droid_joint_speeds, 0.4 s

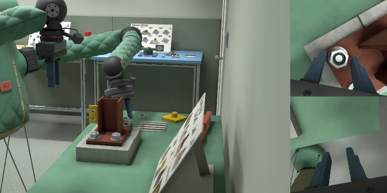R joints 125 71 -99 103 -73 111 26, 658 -520 335, 0 0 -100, 14 -99 0, 28. L joints 105 27 -100 112 -97 69 54, 721 -77 106, 31 -21 -93, -56 -83 0, 43. Torso joints 554. Camera 1267 -1611 602, -28 93 -24, 96 29 2

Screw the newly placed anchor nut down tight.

[0.00, 0.00, 0.00, 0.00, 0.00, 0.00, 0.00, 0.75, 0.00, -0.01, 0.00, -0.01, 0.00, 0.00, 0.00, 0.65, 0.000]
